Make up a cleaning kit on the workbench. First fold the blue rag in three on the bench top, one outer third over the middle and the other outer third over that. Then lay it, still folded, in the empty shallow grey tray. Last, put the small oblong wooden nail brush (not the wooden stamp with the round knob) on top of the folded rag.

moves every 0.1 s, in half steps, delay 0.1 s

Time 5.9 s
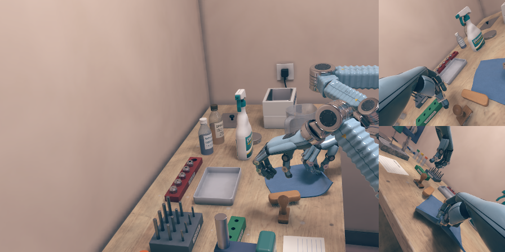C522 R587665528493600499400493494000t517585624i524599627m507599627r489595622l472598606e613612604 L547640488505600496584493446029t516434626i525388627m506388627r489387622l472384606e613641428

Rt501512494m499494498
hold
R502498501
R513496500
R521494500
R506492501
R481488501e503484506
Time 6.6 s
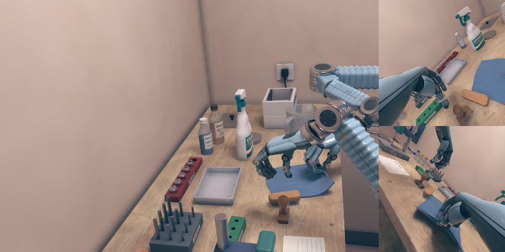C522 R589664527493600499400493494000t517585624i524599627m506599627r489595622l472598606e613612604 L547640488505600496584494446029t516434626i525388627m506388627r489387622l472384606e613641428

R462488502
R452490504
R450500505
R452512504
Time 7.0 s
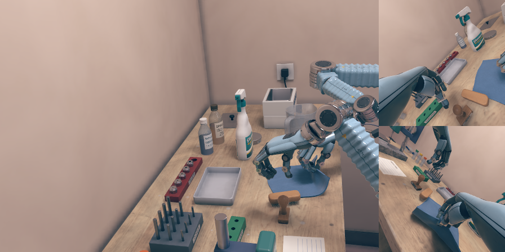C522 R580662528493600500400493494000t517585624i524599627m506599627r489595622l472598606e614610606 L547640488505600496584494446029t516434626i525388627m506388627r489387622l472384606e614641428

R460524503
R470530502
R481530501e498514499
R491528500
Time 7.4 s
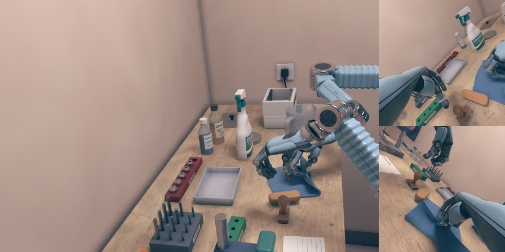C522 R572668529493600500400493494000t517585624i524599627m506599627r489595622l472598606e614613607 L547640488505600496584494446029t516434626i525388627m506388627r489387622l472384606e613641428

R497514501t500506497i499494498m500498499r500503500l500503500
R502504501t500494501i500502500m500503500r500509500l500508500
R502500501t500488502i501508501m500507501r500511500l500511500
Rt500488502i501509501m500508501r500509500l500509500
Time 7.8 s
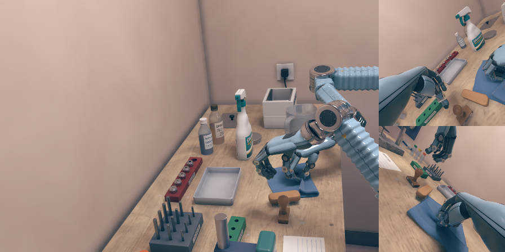C522 R571671529493600499400493494001t517583625i524600627m506601627r489601623l472603606e613615607 L547640488505600496584494446029t516434626i525388627m506388627r489387622l472384606e613641428

Rt499489501m500505500
Rt499495501i500502500
hold
hold
